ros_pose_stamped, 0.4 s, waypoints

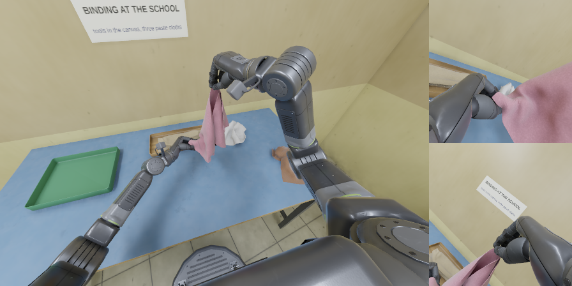R 483 -139 464, 57 22 -79, 72 31 62, 0, tips 15 43 124, 21 51 126, 3 52 126, -13 47 122, -27 49 110. L 542 -79 163, -1 -96 -27, -100 2 -5, 0, tips 14 -39 126, 21 -52 126, 3 -51 126, -12 -47 121, -28 -49 109. Base. Camera 71 -22 663, 66 -19 -73, -27 -96 0
right_pose: {position: {x: 0.4829, y: -0.1394, z: 0.4640}, orientation: {x: 0.523, y: 0.787, z: 0.266, w: 0.188}}
right_gripper: {position: 0.0000}
right_thumb: {thumb_x: 0.0146, thumb_y: 0.0429, thumb_z: 0.1238}
right_index: {index_x: 0.0210, index_y: 0.0506, index_z: 0.1255}
right_middle: {middle_x: 0.0033, middle_y: 0.0517, middle_z: 0.1257}
right_ring: {ring_x: -0.0125, ring_y: 0.0467, ring_z: 0.1215}
right_little: {little_x: -0.0271, little_y: 0.0493, little_z: 0.1096}
left_pose: {position: {x: 0.5421, y: -0.0787, z: 0.1631}, orientation: {x: 0.545, y: -0.581, z: 0.437, w: 0.419}}
left_gripper: {position: 0.0000}
left_thumb: {thumb_x: 0.0139, thumb_y: -0.0395, thumb_z: 0.1257}
left_index: {index_x: 0.0212, index_y: -0.0521, index_z: 0.1262}
left_middle: {middle_x: 0.0032, middle_y: -0.0505, middle_z: 0.1258}
left_ring: {ring_x: -0.0124, ring_y: -0.0468, ring_z: 0.1212}
left_little: {little_x: -0.0279, little_y: -0.0495, little_z: 0.1092}
base: {forward: 0.0000, left: 0.0000, turn_left: 0.000}

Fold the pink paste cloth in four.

right_pose: {position: {x: 0.4821, y: -0.1406, z: 0.4133}, orientation: {x: 0.540, y: 0.790, z: 0.267, w: 0.115}}
right_thumb: {thumb_x: 0.0167, thumb_y: 0.0559, thumb_z: 0.1191}
right_index: {index_x: 0.0204, index_y: 0.0425, index_z: 0.1224}
right_middle: {middle_x: 0.0044, middle_y: 0.0462, middle_z: 0.1239}
right_ring: {ring_x: -0.0125, ring_y: 0.0473, ring_z: 0.1215}
right_little: {little_x: -0.0271, little_y: 0.0492, little_z: 0.1096}
left_pose: {position: {x: 0.5302, y: -0.0070, z: 0.2173}, orientation: {x: 0.567, y: -0.656, z: 0.381, w: 0.320}}
left_gripper: {position: 0.0003}
left_thumb: {thumb_x: 0.0168, thumb_y: -0.0590, thumb_z: 0.1191}
left_index: {index_x: 0.0199, index_y: -0.0405, index_z: 0.1223}
left_middle: {middle_x: 0.0039, middle_y: -0.0463, middle_z: 0.1238}
left_ring: {ring_x: -0.0124, ring_y: -0.0466, ring_z: 0.1211}
left_little: {little_x: -0.0278, little_y: -0.0502, little_z: 0.1092}
